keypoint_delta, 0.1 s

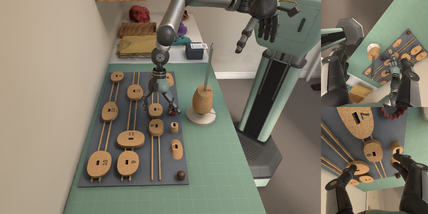R -15 656 717, -5 94 -33, 98 -2 -21, 87, tips 0 -53 145, 23 51 146, 0 52 147, -23 101 131. L 304 317 672, 0 100 1, -79 0 -61, 126, tips 0 76 145, 23 -74 147, 0 -74 147, -23 -74 147. Base. Camera 1575, 0 67 74, 100 0 0

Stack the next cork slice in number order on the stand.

R500505499503500499495501500t500502500i500497500m500500500r500502498 L500500500 B500500500
